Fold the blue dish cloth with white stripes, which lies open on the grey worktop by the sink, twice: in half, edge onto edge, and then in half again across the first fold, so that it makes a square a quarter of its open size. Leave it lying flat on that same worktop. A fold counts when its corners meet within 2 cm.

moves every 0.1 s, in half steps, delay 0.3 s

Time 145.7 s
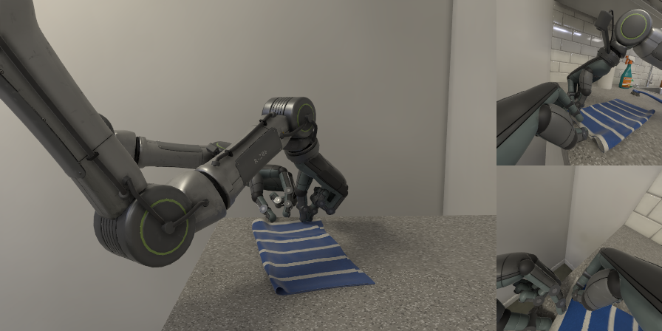C512 R529574465474593525594519528000t517547648i520560649m508553575r488551567l474550561e463546383 L513573469512564424407534514004t518460648i518428650m507448589r488453579l475453571e408527486

hold
hold
hold
hold
hold
hold
hold
hold
hold
hold
Lt497505501
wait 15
Lt497504500
hold
hold
hold
Lt497504501
hold
hold
hold
hold
hold
Lt497504501
hold
hold
hold
hold
hold
hold
hold
hold
hold
Lt497503501
hold
hold
hold
hold
hold
hold
hold
Lt497504500
hold
hold
hold
hold
hold
hold
hold
hold
hold
Lt497503501
hold
hold
hold
hold
hold
hold
hold
hold
hold
R498472499t501508498i501492497l500500499 L493480512t497505500i500499500
R497448497498496501500t501509498i501491497 L492456525499500502500t497506500
R495432489498484499500t501503499i500498499m500500503r500499502l501499502 L491422527498500507500t498509500i499495500
R492436479496470499500i500500499m500499507r500499504l501498506 L489402521495502514500t502500500i500498500
R492452471493460498500t501497500i499508501m500497510r500498509l501496507 L488418516496500524500t503500500i500496500
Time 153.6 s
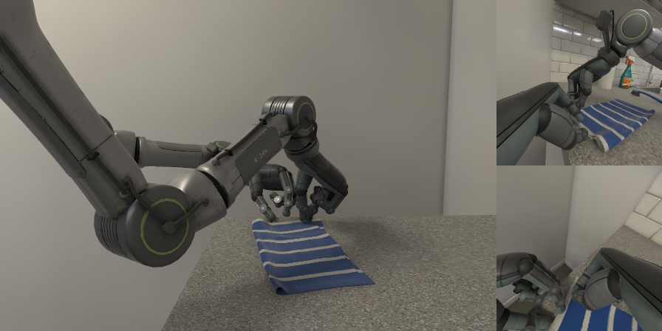C512 R529571465474593525594519529000t517547648i520560649m508553575r488551566l473550560e464545383 L513571470512564424407534514008t515464648i518427650m507448589r488453579l475453571e408528487

R493466467493456498500t500495500i498512501m500498509r500499505l501498507 L487444514495500535500t502503500i499493500
R495480464495454497500t500492500i498515501m500500507l501499505 L488458516494498541500t501508500i499490500
R493490465496454499500t500489500i498517500r500500502l501500502 L488456518494496541500t500509500i499490500
R493496465498454499500t500489500i499513499l500500502 L490452517497494534500i500493500
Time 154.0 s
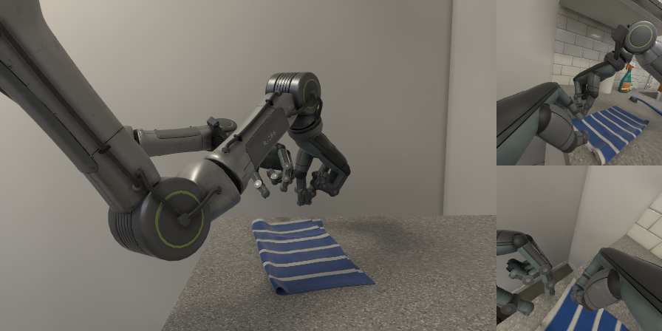C512 R528563461471594517588519545000t518544648i519564650m508551585r488549574l474546568e470543381 L511558474505563423404524513013t518466648i518422649m507448589r488453579l475453571e407528488

R492498463497454497500t501489500i500511499r500500502 L491456513499494527500t500503500
R492498461499452496500t500489500i500510500r500500502 L492470508500496516500
R494496460501452496500t500492500
R494496462501454496500i500504500r500499502
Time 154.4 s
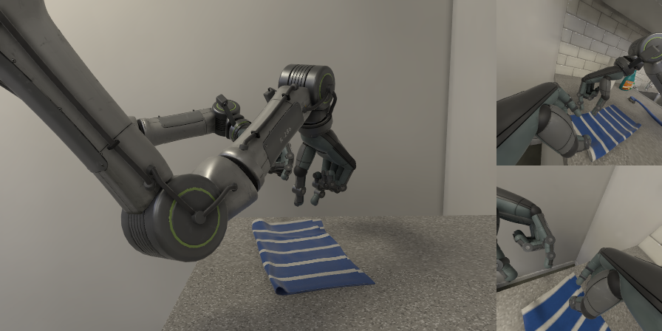C512 R527562455470595507574519565019t518530648i518582649m508552589r488549576l474546571e475542374 L510552476495561421401504510027t517475648i518412650m507448589r488453579l475453571e409525491

R494498462503454495500
R494498462503454495500
R494498460505454495500
R496496460507456494500
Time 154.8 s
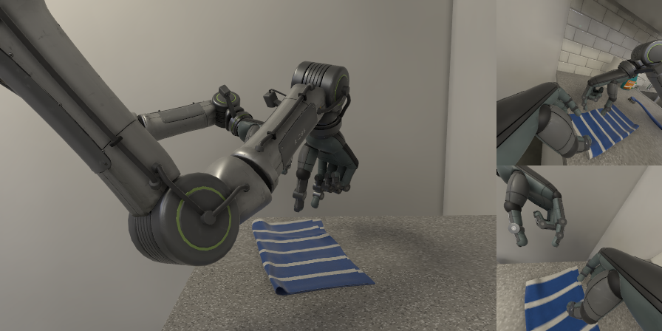C512 R527562448472596499554517582030t518523648i518589649m508552589r488548578l474546571e479541368 L510550477493561421400500509028t518475648i518412650m507448589r488453579l475453571e409524491

R496496460507456494500
R496496462508456492500
R496498462508454492500
R497498464510454491500
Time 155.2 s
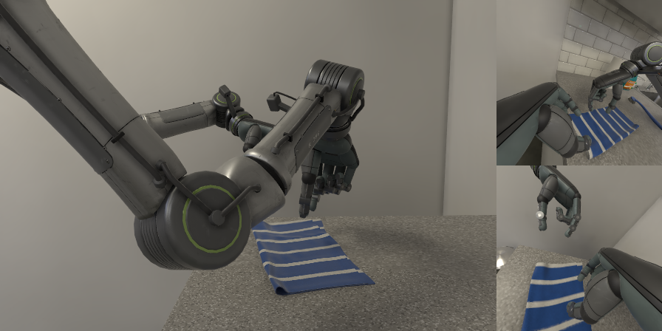C512 R527562442476597495532513594030t518523648i518589649m508552589r488548579l474546571e482539361 L510550477493561421400500509028t518475648i518412650m507448589r488453579l475453571e409524491

R497498464511456493500
R497496464513458493500
R497496466513460493500
R498498469511466493500
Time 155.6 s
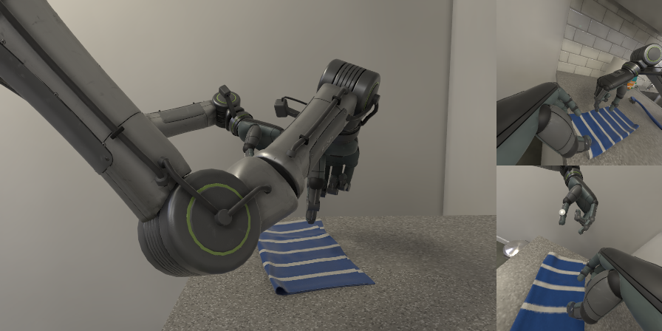C512 R527562436482598495508507599030t518523648i518589649m508552589r488548579l474546571e485538355 L510550477493561421400500509028t518475648i518412650m507448589r488453579l475453571e409524492

R498498478507474494500
R498498486505484497500
hold
hold
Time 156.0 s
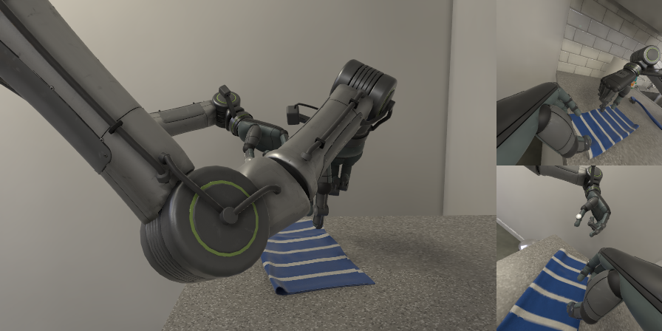C512 R527562431487599498488501599030t518523648i518589649m508552589r488548579l474546571e487536349 L510550477493561421400500509028t518475648i518412650m507448589r488453579l475453571e409524492

hold
hold
R493516504498502499500
R491534506498504499500
R489550507
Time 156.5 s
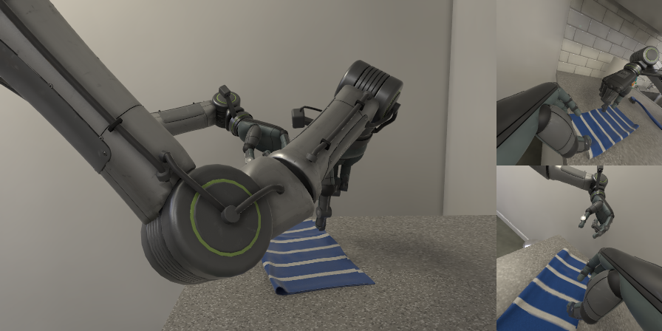C512 R527562430488599499485499599030t518523648i518589649m508552589r488548579l474546571e487536348 L509550477493561421400500509028t518475648i518412650m507448589r488453579l475453571e409524492

R493552506500504500500
R494544502
R496534501500502500500
R496526499
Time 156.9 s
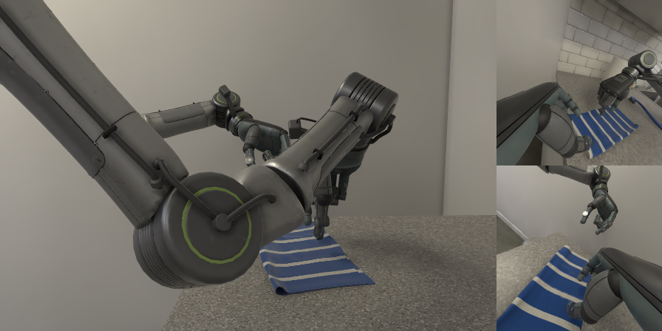C512 R526568431488599498486500599030t518523648i518589649m508552589r488548579l474546571e484539350 L509550477493561421400500509028t518475648i518412650m507448589r488453579l475453571e409524492

R498518501
R498512501
hold
hold
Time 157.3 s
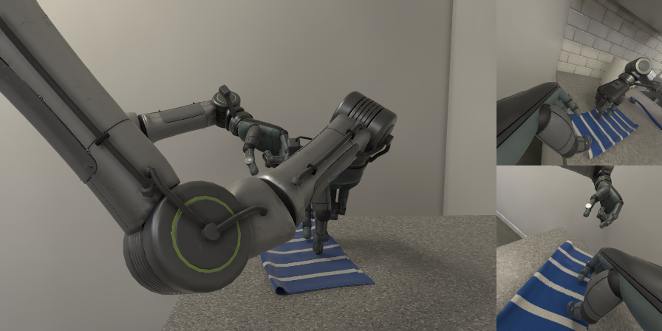C512 R526574431487599498487500599030t518523648i518589649m508552589r488548579l474546571e482540350 L510550477493561421400500509028t518475648i518412650m507448589r488453579l475453571e409524492

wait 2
Rt500504500i500499500
Rt500507500i500495500
hold
Rt500506500i500495500
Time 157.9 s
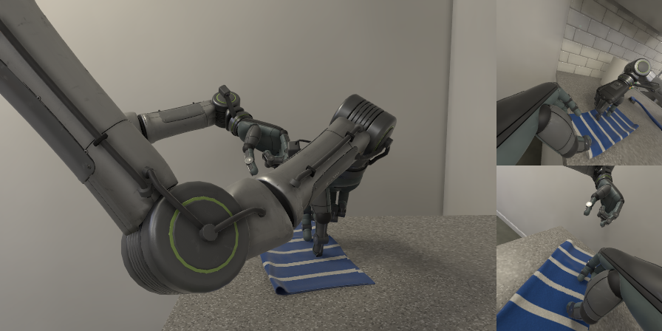C512 R526574431488599498487500599030t518522648i518589649m508552589r488548579l474546571e481540350 L509550477493561421400500509028t518475648i518412650m507448589r488453579l475453571e409524492

R496502499t500505500i500495500
Rt499505500i499495500
Rt499506500i499495500
Rt500506500i500495500
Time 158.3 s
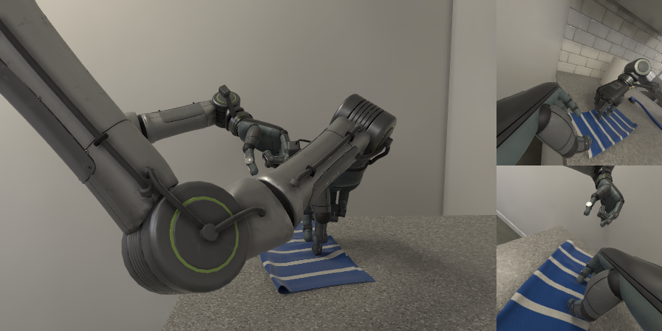C512 R526574431488599498487500599021t519529648i518583649m508552589r488548579l474546571e482540351 L509550477493561421400500509028t518475648i518412650m507448589r488453579l475453571e409524492

Rt500506500i501494500
Rt500506500i501494500
Rt499506500i500494500
Rt499506500i500494500
